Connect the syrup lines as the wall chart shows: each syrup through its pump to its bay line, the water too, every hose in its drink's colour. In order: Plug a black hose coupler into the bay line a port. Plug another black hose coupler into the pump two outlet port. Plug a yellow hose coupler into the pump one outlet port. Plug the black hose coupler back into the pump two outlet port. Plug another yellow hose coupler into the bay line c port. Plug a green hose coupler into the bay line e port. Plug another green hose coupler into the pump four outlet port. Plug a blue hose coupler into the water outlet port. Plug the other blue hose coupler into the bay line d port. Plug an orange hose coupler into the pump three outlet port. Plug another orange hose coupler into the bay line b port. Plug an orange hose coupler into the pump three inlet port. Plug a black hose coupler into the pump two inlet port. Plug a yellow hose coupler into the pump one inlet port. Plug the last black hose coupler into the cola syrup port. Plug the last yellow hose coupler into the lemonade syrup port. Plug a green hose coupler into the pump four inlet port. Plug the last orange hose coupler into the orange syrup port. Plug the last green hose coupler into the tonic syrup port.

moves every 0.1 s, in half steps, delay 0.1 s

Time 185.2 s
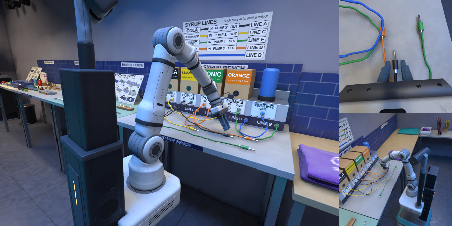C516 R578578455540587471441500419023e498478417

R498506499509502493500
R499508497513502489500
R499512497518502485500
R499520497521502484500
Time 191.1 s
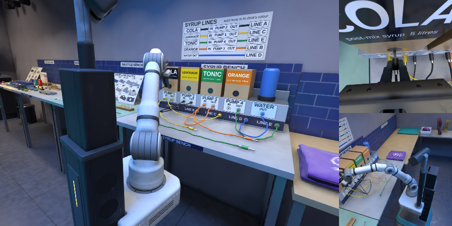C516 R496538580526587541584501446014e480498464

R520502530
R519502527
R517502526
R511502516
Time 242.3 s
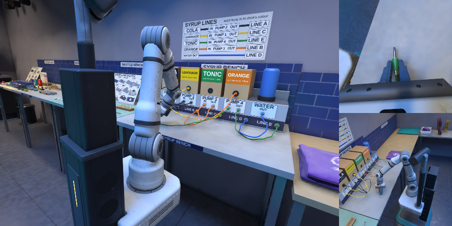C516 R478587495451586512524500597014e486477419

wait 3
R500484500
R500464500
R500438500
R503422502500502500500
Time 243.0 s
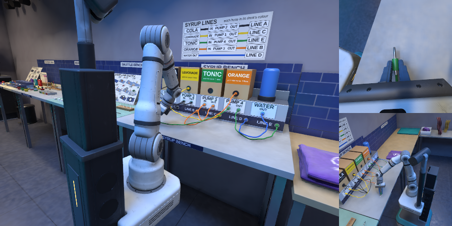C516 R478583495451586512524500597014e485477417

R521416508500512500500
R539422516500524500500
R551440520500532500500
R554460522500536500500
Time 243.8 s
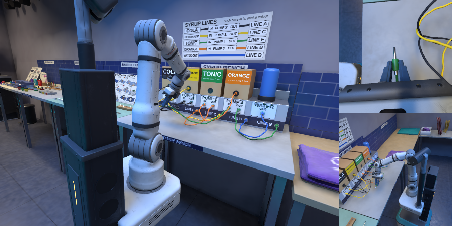C516 R496558503459586530560500580014e483475406

R559472523498538499500
R559472523501536498500
R559472523501536498500
R559472523500538500500
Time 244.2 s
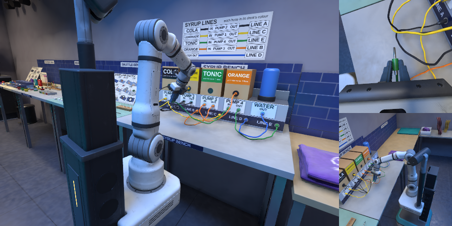C516 R508552508469586540579500561014e483475406

R559476523500538500500
R560476521501538498500
R558478520501536498500
R558480520500536500500
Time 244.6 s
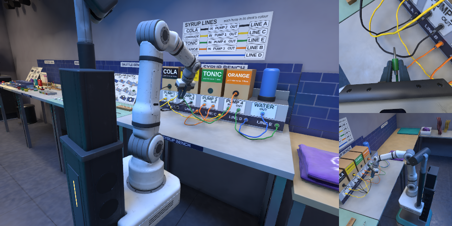C516 R519547512480586546592500540014e484475407

R560484521500538500500
R560486521500538500500
R561484519501538498500
R561486519501538498500
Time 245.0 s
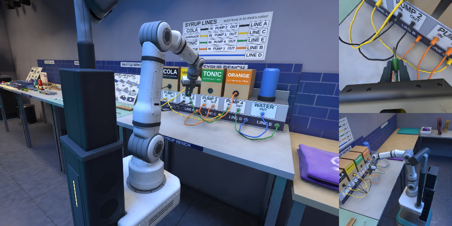C516 R534543517494587550600501510014e487476411

R559486518500536500500
R559484518498536499500
R561486519498538499500
R559486518501538498500
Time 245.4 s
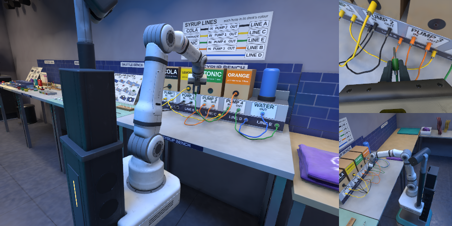C516 R545541521506587549599501486014e490477415

R559486518501538498500
R557484517501536498500
R554488515500534500500
R546492513500528500500
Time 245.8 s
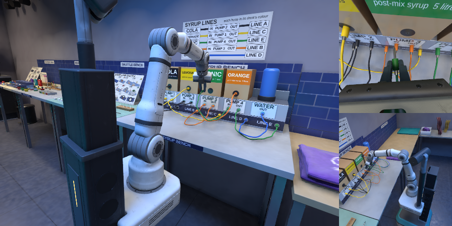C516 R559537525521587545590500456014e495479422

R532504509501520498500
R518514506501512498500
R506512501
hold
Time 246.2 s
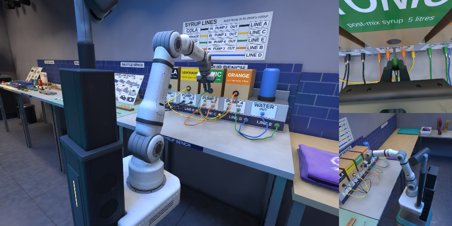C516 R565539527527587542583500445014e497480425

hold
hold
R506498510
R511498520
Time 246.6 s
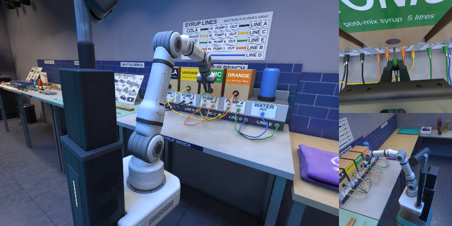C516 R565539528528586542584500445014e497480426

R515502525
R515500522
R516500523
R519500527500502500500
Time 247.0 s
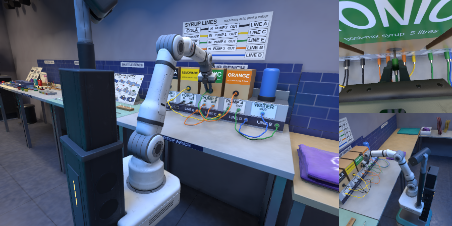C516 R568539533527587542584500445014e501482431

R521500528
R519500527
R516502523
R511502513
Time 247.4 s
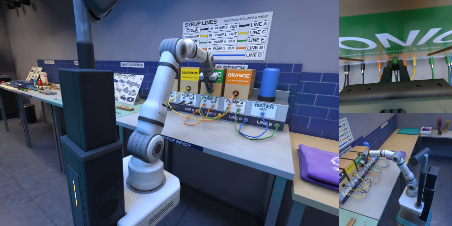C516 R570539537527587540583500445014e504485435

R503500502
R500500496
R499500495
hold
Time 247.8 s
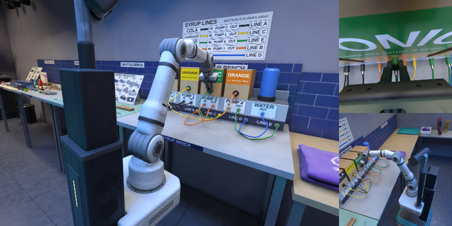C516 R570539537527586542583500445014e503484434

R499498495
hold
hold
R499498495497500501514
R499498495497500501508
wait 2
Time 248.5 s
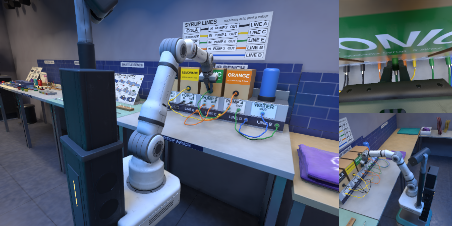C516 R570539536527587541583500445019e503484434

hold
hold
hold
hold
R496486495
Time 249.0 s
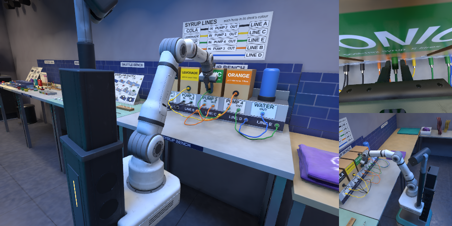C516 R570539536527587541583500445022e503484434

R493470489500500500537
R484452477
R477446464
R464446447
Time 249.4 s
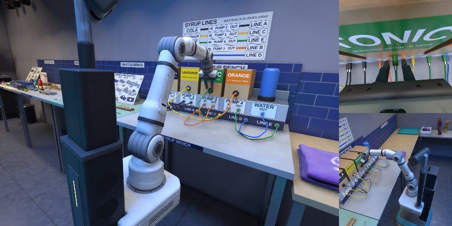C516 R568532533527587541583500445037e500482429

R454452432
R449454424
R449454421
R449456424
